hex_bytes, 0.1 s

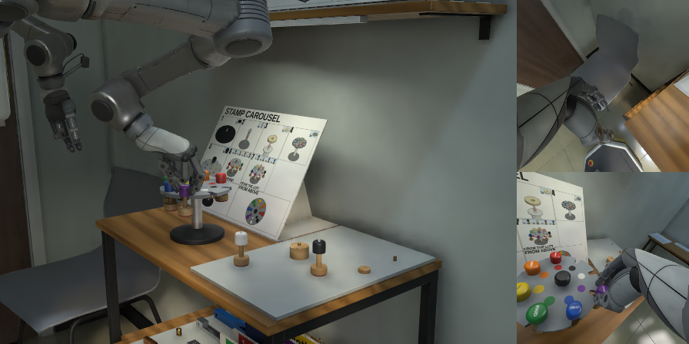R -161 296 1184, 12 96 26, 96 -5 -27, 15, tips 16 34 134, 26 63 135, 6 68 135, -11 47 60. L -469 239 1436, 37 86 -34, 37 -47 -80, 49, tips 13 -18 134, 26 -84 136, 7 -84 136, -11 -43 72. Base. Camera 1238, 0 22 98, 100 1 0

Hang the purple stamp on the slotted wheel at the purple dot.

8427F981D800800800FF7800800800800800800800800800800800800800800800800800800871800800800800800800800800800800800800800800800
